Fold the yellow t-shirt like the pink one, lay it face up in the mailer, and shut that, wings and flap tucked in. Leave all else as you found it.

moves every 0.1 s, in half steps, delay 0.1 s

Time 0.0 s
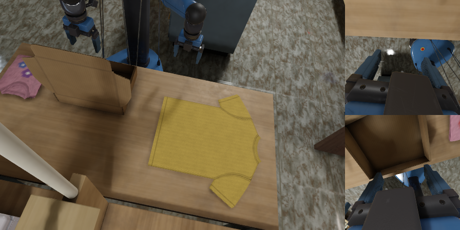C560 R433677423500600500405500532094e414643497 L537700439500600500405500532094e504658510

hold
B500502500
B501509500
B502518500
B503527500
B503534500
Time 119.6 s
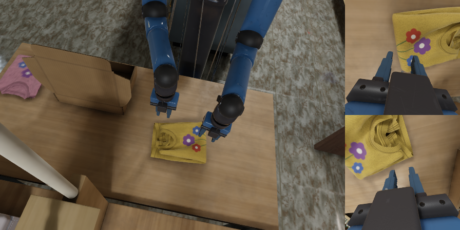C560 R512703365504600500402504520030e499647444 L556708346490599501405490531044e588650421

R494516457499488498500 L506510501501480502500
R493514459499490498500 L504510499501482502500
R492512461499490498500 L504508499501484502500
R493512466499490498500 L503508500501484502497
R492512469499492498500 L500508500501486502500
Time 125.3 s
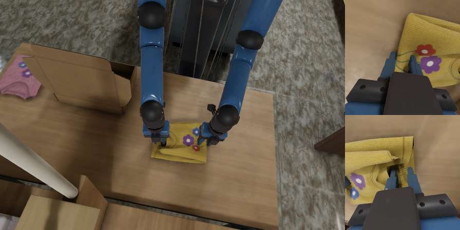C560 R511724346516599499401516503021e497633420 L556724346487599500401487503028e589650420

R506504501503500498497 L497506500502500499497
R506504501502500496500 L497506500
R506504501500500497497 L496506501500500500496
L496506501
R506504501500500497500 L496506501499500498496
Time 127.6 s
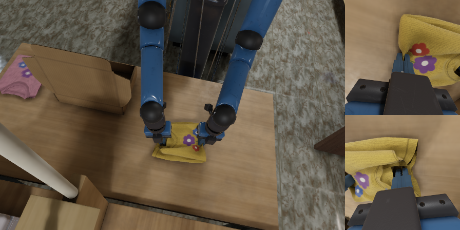C560 R513724346521598499402521503003e497632418 L553724346487599500401487503005e588650419

R500492503500502500500 L497492500
R500486503 L500488500
R501484502500502500500 L500486500500502500500
R501484502 L500484500
R501482502 L499480498500502500500
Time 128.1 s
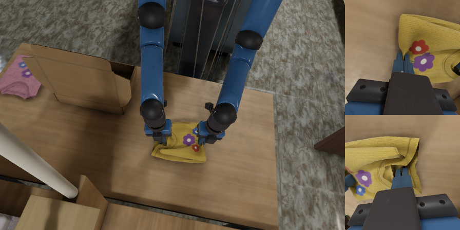C560 R513720346520598499402520505003e497635422 L553720346487599500401487505004e588650420

R500478500500502500500 L500478497
R500476500500504500500 L500476497500502500500
R500474503500504500500 L499474498500504500500
R501472504500506500500 L499472498500508500500
R502470506500510500500 L500468497500510500500
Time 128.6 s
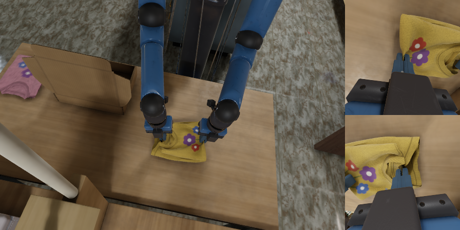C560 R513714347520598498402520507003e497637425 L553714346487599501401487507004e588650420

R502468506502512499500 L500468497500510500500
R502468506502512499500 L500468497500512500500
R501468509500510500500 L501466494500512500500
R503468510500510500500 L501466494502512499500
R503468510500510500500 L500468497502512499500
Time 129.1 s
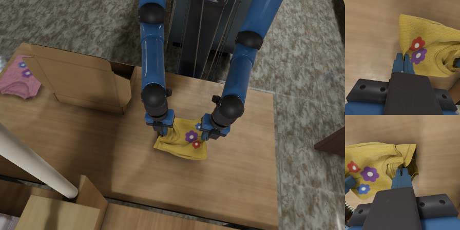C560 R514704349520598496404520518003e497641431 L553704344487599502403487519004e587650418

R503470510500510500500 L500470497500510500500
R504470509500510500500 L501472494500508500500
R505474511500508500500 L502474496500508500500
R503476510500506500500 L500476497500508500500
R503478508502506499500 L500478497500506500500
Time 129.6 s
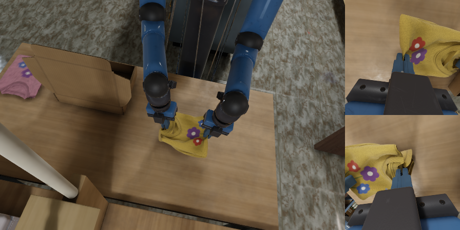C560 R515697352519598494406520526003e497643435 L553697343488599503405487527004e587649416

R503482508502506499500 L500480497500506500500
R503482508500506500500 L500482497500506500500
R503484508 L500484497
R501490504500502500500 L500490497500502500500
hold
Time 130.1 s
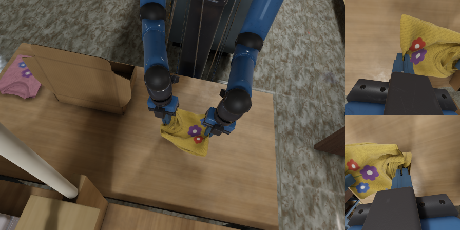C560 R515692353519598494407521530003e497644436 L553692342488599504406487531004e586648414

hold
hold
hold
hold
hold
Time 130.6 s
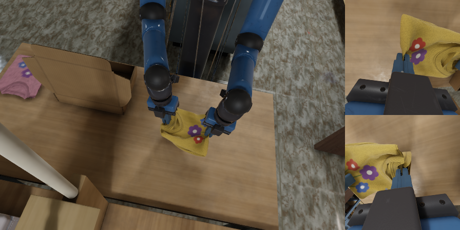C560 R515692353520598494407521530003e497644436 L553692342488599504406487531004e586648414

hold
hold
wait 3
R500494500 L501492502
R500480500e500482500 L501478502e500482500
R500464500e500464500 L500466500e500464500
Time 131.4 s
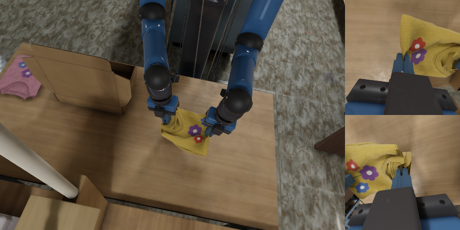C560 R515690353520598494407521530003e497642436 L553690342488599504406487531004e586647414

R501460502e500456500 L500462500e500456500
R501470502e500466500 L500468503e501466502
R501484502e500482500 L500482503e500482500
L500496500
hold
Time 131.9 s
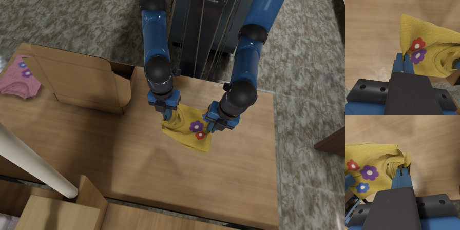C560 R515684354520598494407521530003e497635436 L553684343488599504406487531004e586640414

hold
hold
hold
hold
R500492500 L500492500
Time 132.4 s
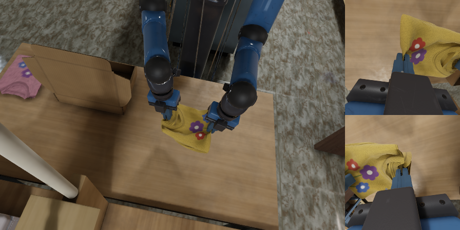C560 R515684353520598494407521530003e497635436 L553684342488599504406487531004e586640414

R500484500 L500484500
R500478500 L500476500
R500472500 L500472500
R498470501 L501472502
R500472500 L500472503
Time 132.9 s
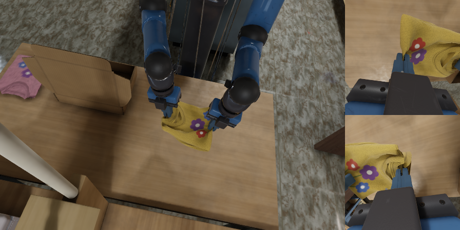C560 R515678353520598493407521530003e497635436 L553679342488599504406487531004e586639413

R501476502 L498476501
R500482500 L500482500
L501490502
R500498500
L500500500
